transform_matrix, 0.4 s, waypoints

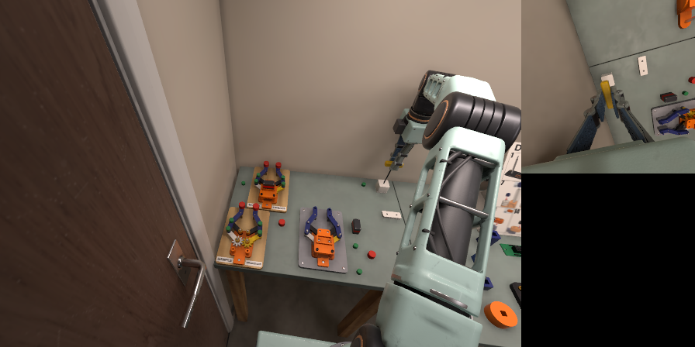R 670 -218 942, 0 0 -100, -100 -1 0, 14. Base. Camera -1 146 1537, 68 10 -73, 14 -99 0
matrix: 0.005 -1.000 0.001 0.670 -1.000 -0.005 -0.001 -0.218 0.001 -0.001 -1.000 0.942; gripper: 0.014
base: 0.000 0.000 0.000

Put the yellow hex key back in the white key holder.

matrix: 0.005 -1.000 0.001 0.669 -1.000 -0.005 -0.001 -0.219 0.001 -0.001 -1.000 0.936; gripper: 0.000
